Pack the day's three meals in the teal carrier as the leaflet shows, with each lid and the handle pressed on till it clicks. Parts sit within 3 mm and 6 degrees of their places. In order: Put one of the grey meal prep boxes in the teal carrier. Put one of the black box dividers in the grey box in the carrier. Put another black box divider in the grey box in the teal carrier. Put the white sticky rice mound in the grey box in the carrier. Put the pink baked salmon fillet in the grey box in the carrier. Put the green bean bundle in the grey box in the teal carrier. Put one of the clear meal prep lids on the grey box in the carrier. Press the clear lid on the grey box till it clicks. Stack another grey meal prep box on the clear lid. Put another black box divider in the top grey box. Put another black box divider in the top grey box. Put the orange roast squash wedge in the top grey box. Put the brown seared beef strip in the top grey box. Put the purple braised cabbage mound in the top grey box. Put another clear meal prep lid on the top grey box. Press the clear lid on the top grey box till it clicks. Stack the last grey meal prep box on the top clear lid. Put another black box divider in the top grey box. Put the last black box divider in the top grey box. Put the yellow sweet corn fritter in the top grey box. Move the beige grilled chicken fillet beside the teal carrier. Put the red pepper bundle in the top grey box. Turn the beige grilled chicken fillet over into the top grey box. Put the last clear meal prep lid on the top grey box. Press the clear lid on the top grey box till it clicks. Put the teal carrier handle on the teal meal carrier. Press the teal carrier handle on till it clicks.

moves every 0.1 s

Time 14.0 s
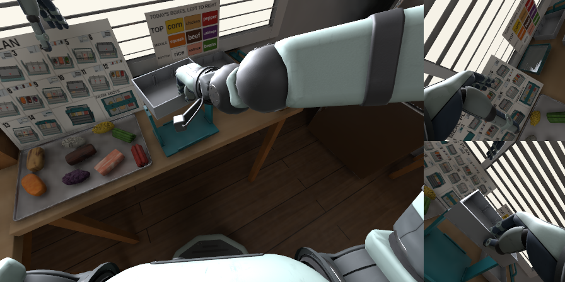C555 R487569331479592533451461578000t513532605i520543606m506544606r492536547e568503272 L420540345500600500518500402081t513510603i518411604m503411605r489410602e418508258 E496555

R502499499
hold
hold
R501500500499503498500
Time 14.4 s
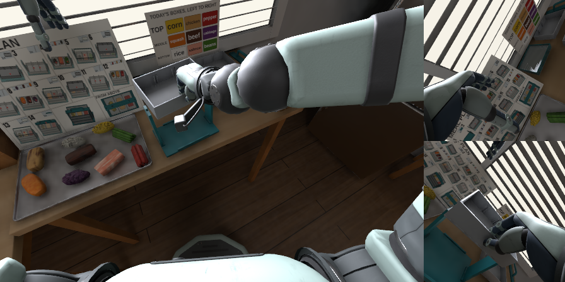C555 R487569331479592533450461578000t513532605i520543606m506544606r492536547e568503272 L420540345500600500518500402081t513510603i518411604m503411605r489410602e418508258 E496555

R500504501498506497500t504516494m498492495
R499517501498507497500
R499531501498506497500
R501541501
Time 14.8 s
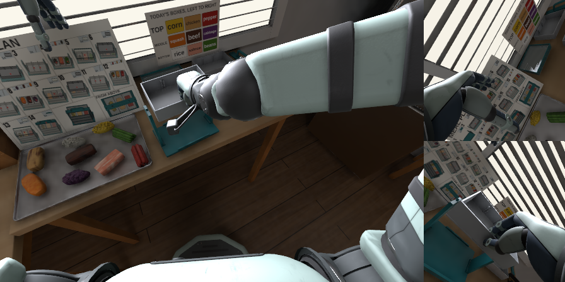C555 R487577332486594531456466583000t514532605i520543606m505544605r492536547e559503273 L420540345500600500518500402081t513510603i518411604m503411605r489410602e418508258 E496555

R501547500
R501549499
R501547499e480522528
R502539499504500501500
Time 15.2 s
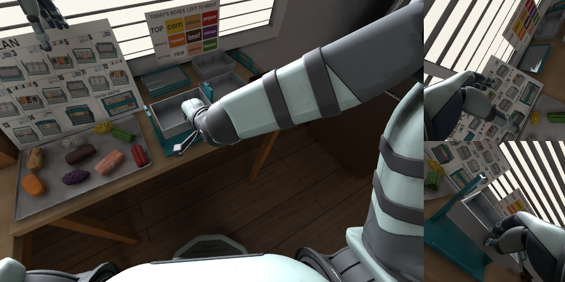C555 R487597332487594531456467584000t514532605i520543606m505544605r492536547e550510283 L420540345500600500518500402081t513510603i518411604m503411605r489410602e418508258 E496555

R502530498507500501500
R502518498508500501500
R501509498507500501500
hold
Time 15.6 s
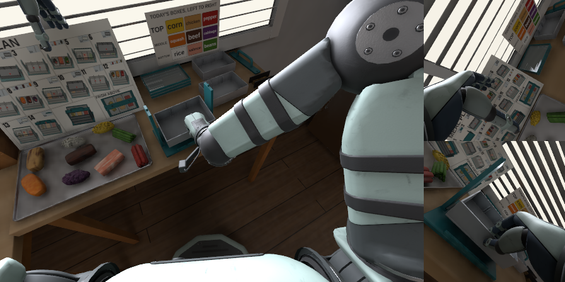C555 R488607332485591540457458580000t514532605i520543606m505544605r492536547e541515287 L420540345500600500518500402081t513510603i518411604m503411605r489410602e418508258 E496555

R502500499502500500500
hold
hold
R500500498500499500500
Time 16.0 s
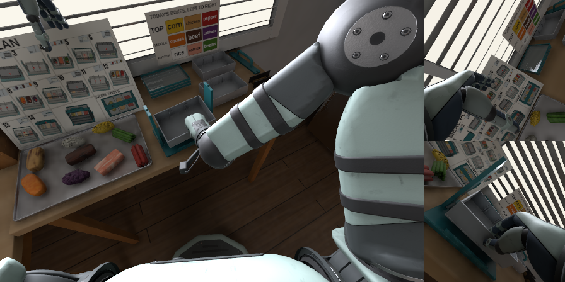C555 R488607332486590541457457579000t514532605i520543606m505544605r492536547e540516287 L420540345500600500518500402081t513510603i518411604m503411605r489410602e418508258 E496555

R500501497499498500500
R501504497499498500500
R501506498m500494496
R501506499
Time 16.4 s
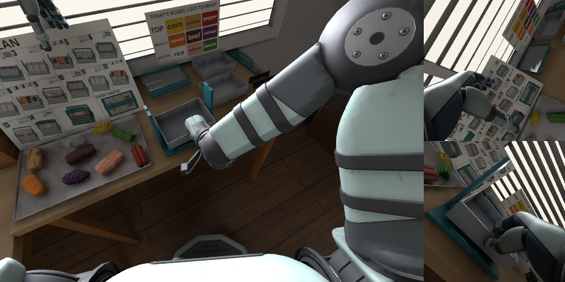C555 R487609331485591540455458579000t514532605i520543606m505544605r492536547e541517289 L420540345500600500518500402081t513510603i518411604m503411605r489410602e418508258 E496555

R501504499
R499502497
R498500496
R499501498498499503500
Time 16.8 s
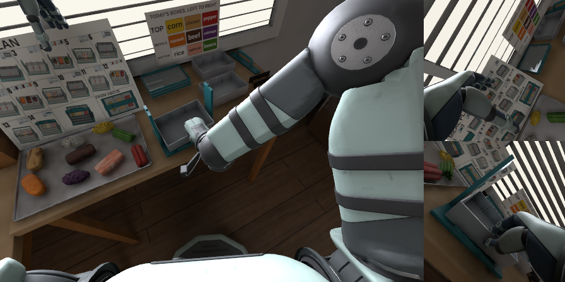C555 R487610331485591540455458579000t514532605i520543606m506544605r492536547e539518289 L420540345500600500518500402081t513510603i518411604m503411605r489410602e418508258 E496555

R502503500497499505500
R504503498
R504500496
R503498496
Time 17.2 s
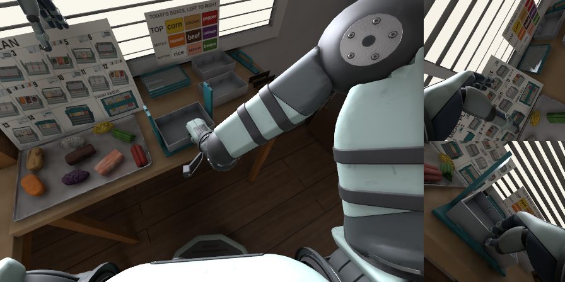C555 R487612330481591537456459580000t514532605i520543606m506544605r492536547e543518291 L420540345500600500518500402081t513510603i518411604m503411605r489410602e418508257 E496555

R501498498500500500500
R501499500497500498500
R500500501494500496500
R500500502492500496500
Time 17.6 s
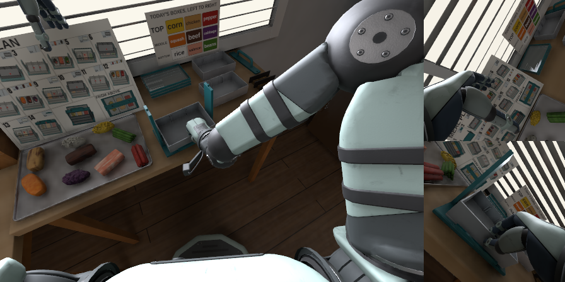C555 R488612331484593533455464581000t514533605i521543606m506544605r492536547e545518291 L420540345500600500518500402081t513510603i518411604m503411605r489410602e418508258 E496555

R499499502493500496500
Rt502516494
R500499500500500500500
hold
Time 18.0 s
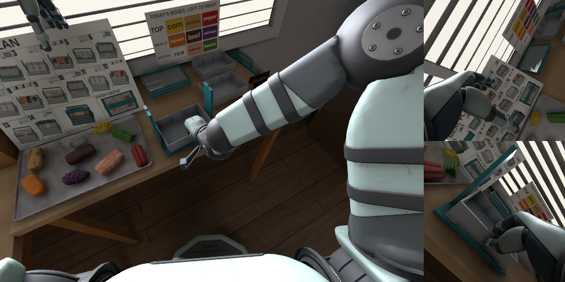C555 R487612331487595527453470583000t514533605i520543606m506544605r492536547e546517291 L420540345500600500518500402081t513510603i518411604m503411605r489410602e418508258 E496555

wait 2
Rt501508497i498495498m499497498
Rt500499500i500499500m500499500
Ri500501500m500501500
R501499499
Rt500499500i500500499m500501500
Ri500502500m500502500
